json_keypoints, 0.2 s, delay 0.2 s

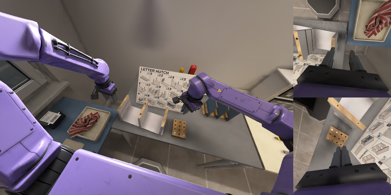R 445 -121 211, 0 0 -100, 78 63 0, 6. L 411 306 229, 1 0 -100, 13 99 0, 46. Base. Head 14 52. Camera 123 18 693, 60 15 -79, 24 -97 0
{"right": {"points": [445.4, -121.7, 330.8, 434.8, -129.3, 210.8, 455.1, -112.9, 210.8]}, "left": {"points": [410.7, 306.3, 348.8, 415.6, 339.0, 228.8, 407.1, 273.4, 228.8]}, "base": [0.0, 0.0, 0.000], "head": [0.246, 0.908]}

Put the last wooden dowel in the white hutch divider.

{"right": {"points": [421.3, -36.9, 335.0, 413.8, -44.6, 215.1, 427.8, -30.1, 214.9]}, "left": {"points": [410.5, 306.9, 348.7, 415.4, 339.6, 228.7, 407.0, 274.0, 228.8]}, "base": [-0.1, 0.0, 0.000]}
